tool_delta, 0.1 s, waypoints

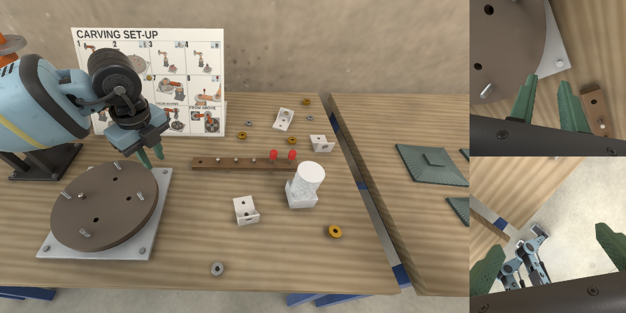R 482 266 43, 0 100 -1, 82 -1 -58, 110. L -194 380 310, 0 100 -1, 60 1 80, 26. Base. Head 0 50. Camera 470, 0 77 64, 100 0 0

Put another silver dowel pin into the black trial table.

R500499500501500498500 L482526500499500504500 B500500500 E501500
